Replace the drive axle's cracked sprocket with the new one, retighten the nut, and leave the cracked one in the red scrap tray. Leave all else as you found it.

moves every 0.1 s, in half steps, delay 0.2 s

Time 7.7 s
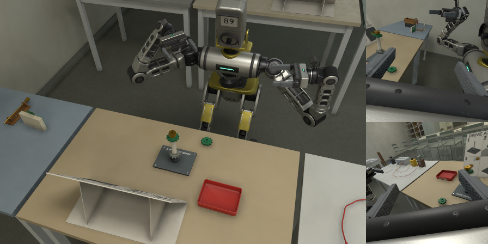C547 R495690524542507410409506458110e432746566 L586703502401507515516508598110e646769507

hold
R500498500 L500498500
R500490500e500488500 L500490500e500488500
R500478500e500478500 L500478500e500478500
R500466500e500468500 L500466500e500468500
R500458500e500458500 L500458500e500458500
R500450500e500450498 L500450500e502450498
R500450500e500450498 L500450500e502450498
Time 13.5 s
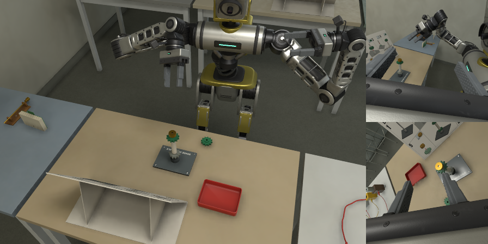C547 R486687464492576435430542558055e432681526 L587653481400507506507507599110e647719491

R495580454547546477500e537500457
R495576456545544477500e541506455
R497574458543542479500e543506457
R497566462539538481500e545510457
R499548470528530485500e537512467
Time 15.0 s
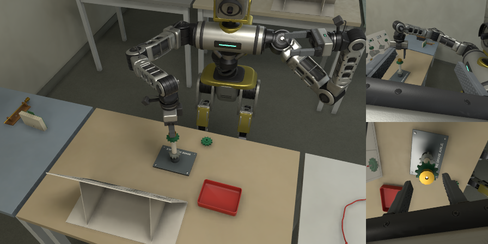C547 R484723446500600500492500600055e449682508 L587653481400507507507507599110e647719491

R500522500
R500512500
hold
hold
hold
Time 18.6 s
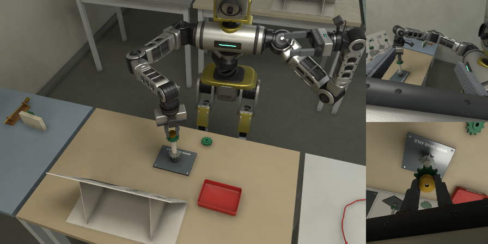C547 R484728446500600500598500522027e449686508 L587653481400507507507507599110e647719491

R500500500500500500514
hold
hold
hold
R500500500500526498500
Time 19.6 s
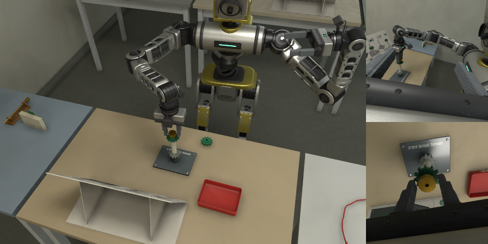C547 R484728446500600500595500468041e449686508 L587653481400507507507507599110e647719491

R500500500500610500500
R500500500500612500500e500492500
R500500500500612500500
R500498500500610500500
R500500500500610498500
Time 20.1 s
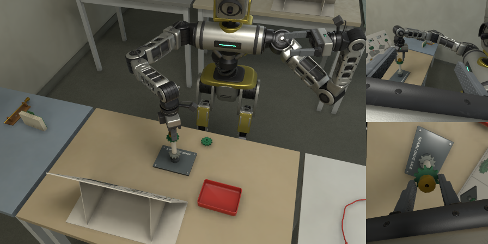C547 R484728446500600500518500402041e449685508 L587653481400507507507507599110e647719491

R500500500500610498500
R500500500500610500500
R500500500500612500500
R502500500500612500500
R500500500500610500500
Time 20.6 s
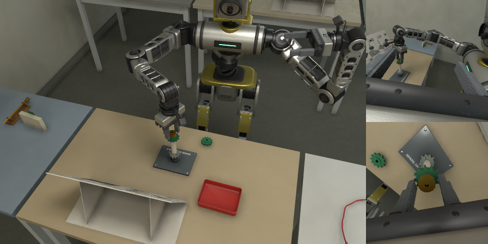C547 R484728446500600500424500435041e449685508 L587653481400507507507507599110e647719492

R500500500500610500500
R500500500500610500500
R500500500500610500500
R500500500500612500500
R500500500500612500500
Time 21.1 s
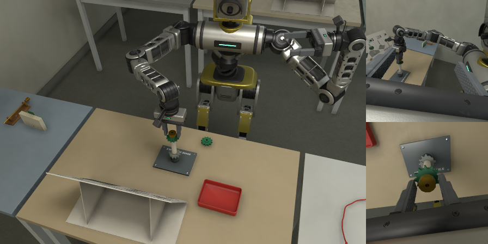C547 R484728446500600500403500525041e449685508 L587653481400507507507507599110e647719492

R500500500500610500500
R500500500500610500500
R500500500500610500500
R500500500500610500500
R500500500500612500500
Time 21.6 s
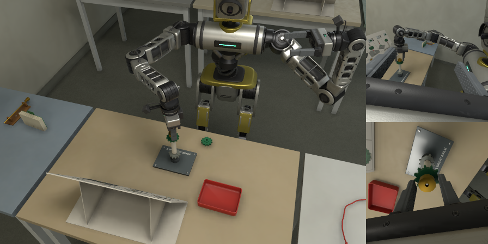C547 R484728446500600500484500599041e449686508 L587653481400507507507507599110e647719492

R500500500500586498500
R500500500500540498500
R500500500500510500500
hold
hold
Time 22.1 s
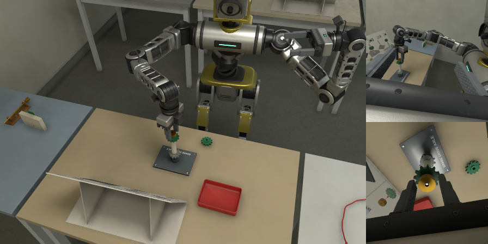C547 R484728446500600499552500585041e449686508 L587653481400507507507507599110e647719492

R500500500500500500481
hold
hold
hold
R500500500502474500500
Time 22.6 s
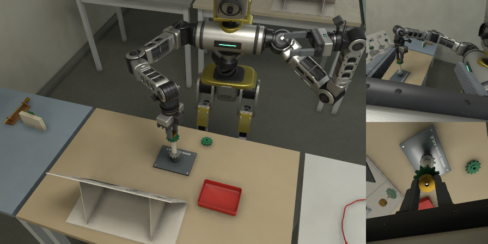C547 R484728446500600499553500585027e449686508 L587653481400507507507507599110e647719492

R500500500500430500500
R500500500500400500500
R500500500500390500500
R500500500500388500500
R500500500500388500500
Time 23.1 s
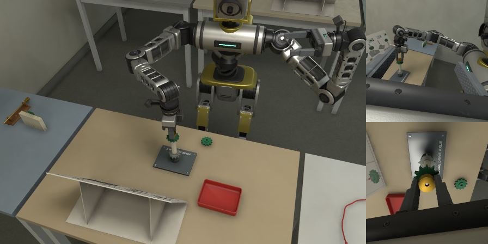C547 R484728446500600500499500600028e449686508 L587653481400507507507507599110e647719492

R500500500500390500500
R500500498500390500500
R500500498500388500500
R500500498500388500500
R500500498500390500500
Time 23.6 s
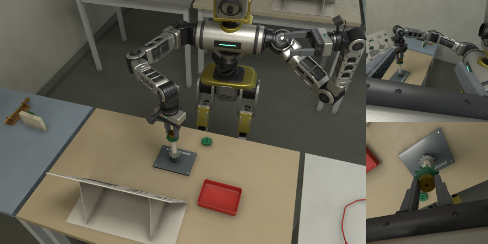C547 R484728446500600500418500558028e449686508 L587653481400507507507507599110e647719492

R500500498500390500500
R500500498500388500500
R500500498498388500500
R502500498498388500500
R502500498500388500500
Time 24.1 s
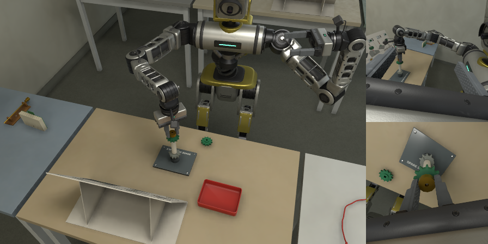C547 R484728446500600500415500447028e449686508 L587653481400507507507508599110e647719492

R502500498500390500500
R502500498500390500500
R502500500500388500500
R502500500500388500500
R502500500500388500500
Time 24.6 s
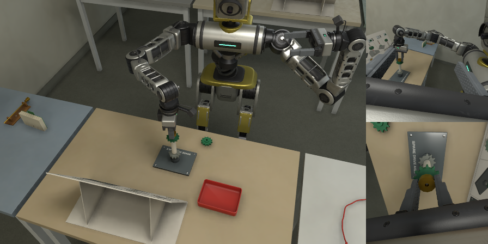C547 R484728446500600500504500400028e449686508 L587653481400507507507507599110e647719492

R502500500500388500500
R502500500500388500500
R502500500500390500500
R502500500500390500500
R502500500500388500500
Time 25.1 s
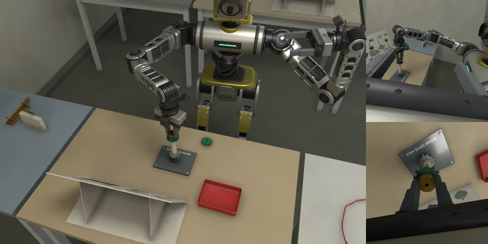C547 R484728446500600500589500455028e449686507 L587653481400507507507507599110e647719492

R500500500500414500500
R500500500500460500500
R500500500500490500500
hold
hold
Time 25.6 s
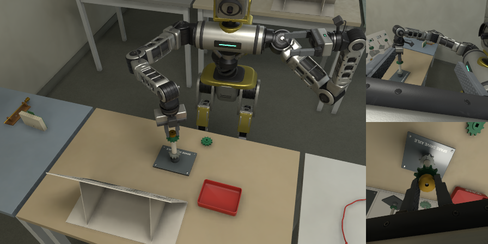C547 R484728446500600500597500523028e449686507 L587653481400507507507507599110e647719492

R500500500500500500514
hold
hold
hold
R500500500500526500500
R500500500500570500500
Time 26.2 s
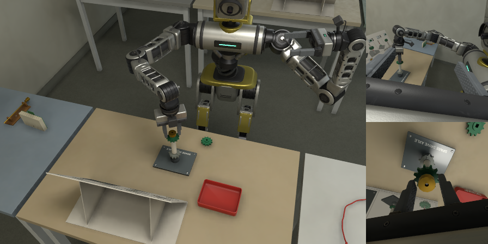C547 R484728446500600500597500524042e449686507 L587653481400507507507507599110e647719492

R500500500500600500500
R500500500500610500500
R500500500500612500500
R500500500500610500500e500494500
R500500500500610500500
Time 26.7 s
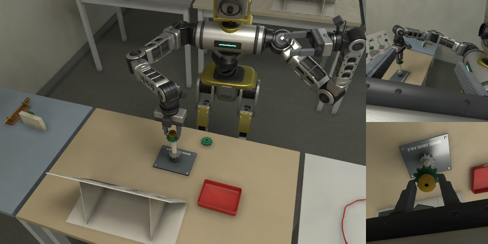C547 R484728446500600500595500469042e449686507 L587653481400507507507507599110e647719492

R500500500498612500500
R500500500498612498500
R500500500500610498500
R500500500500610500500
R500500500500610500500
